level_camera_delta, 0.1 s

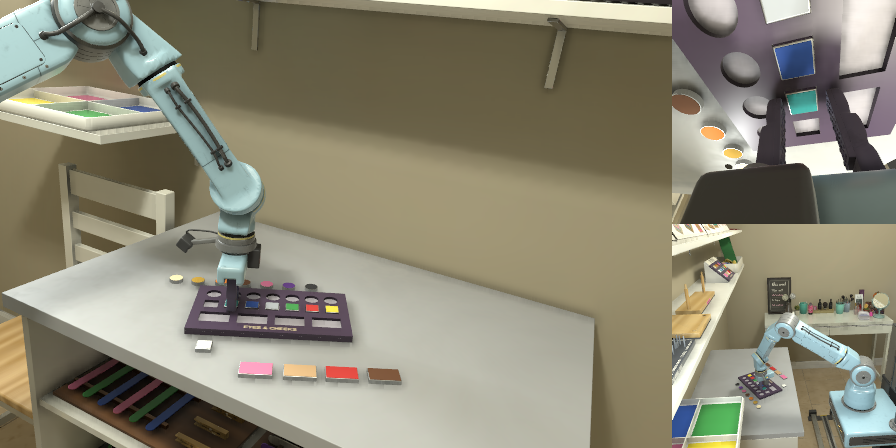R -138 450 836, 0 100 0, 7 0 -100, 33. Camera 478, 4 34 94, 99 -10 0

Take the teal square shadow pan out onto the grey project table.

R500503498500500500500
